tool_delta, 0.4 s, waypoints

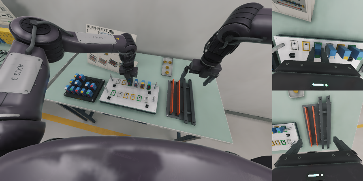R 301 402 318, 0 100 0, 97 0 -24, 110. L -45 534 426, 1 100 0, 97 -1 -23, 19. Base. Camera 604, 0 84 54, 100 0 0

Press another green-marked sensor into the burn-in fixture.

R500500500 L499500511500500500481 B500500500
